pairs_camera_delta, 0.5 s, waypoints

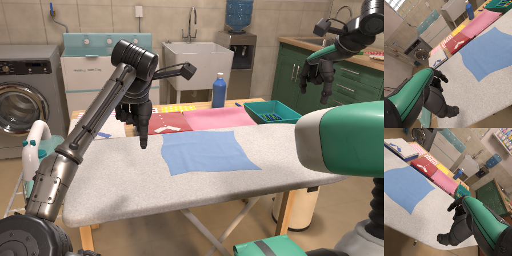R 309 -88 736, -3 91 42, -27 -42 87, 44, tips 15 6 124, 16 85 125, 6 44 74, -10 40 66, -22 39 60. L -119 15 675, -3 91 42, 27 42 -87, 46, tips 15 -5 124, 16 -88 125, 6 -44 74, -10 -40 66, -21 -39 60. Camera 1339, 4 -90 -43

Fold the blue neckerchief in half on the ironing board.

R: position x=-67 y=+32 z=+76 rotation rx=+0.1 ry=+1.8 rz=+1.2 grip=-16 thumb thumb_x=+0 thumb_y=+12 thumb_z=+0 index index_x=+0 index_y=-9 index_z=+0 middle middle_x=+0 middle_y=+0 middle_z=+0 ring ring_x=+0 ring_y=+0 ring_z=+0 little little_x=+0 little_y=+0 little_z=+0 | L: position x=+19 y=-7 z=+84 rotation rx=+0.2 ry=+1.6 rz=+0.8 grip=-24 thumb thumb_x=+0 thumb_y=-11 thumb_z=+0 index index_x=+0 index_y=+12 index_z=+0 middle middle_x=+0 middle_y=+0 middle_z=+1 ring ring_x=-1 ring_y=+0 ring_z=+0 little little_x=+0 little_y=-1 little_z=+0
